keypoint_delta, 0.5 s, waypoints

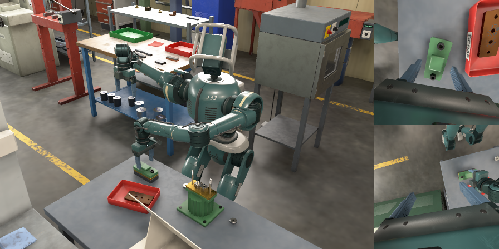R -300 702 1554, 0 100 0, 76 0 -65, 110. L -200 983 1345, 1 100 -1, -65 0 -76, 72. Base. Camera 1867, 0 50 87, 100 0 0

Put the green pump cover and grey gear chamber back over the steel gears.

R500500500 L500567500500499501500499501 B500500500
